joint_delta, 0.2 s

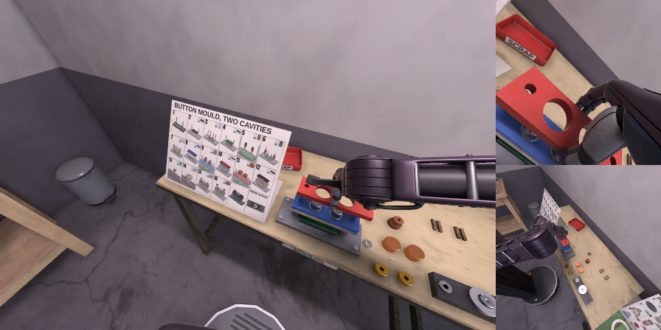R joints 115 30 -120 127 -121 71 -76, 460 -55 166, 0 -4 -100, 100 0 0, 53, tips 13 8 105, 19 74 106, 6 73 105, -8 35 47, -18 35 42. Torso joints 676. Base. Camera 124 32 558, 63 30 -72, 43 -90 0

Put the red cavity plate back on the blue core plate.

R497498500499497501503486t500522496i500492500m500487497r500499500l500500500 B500500500
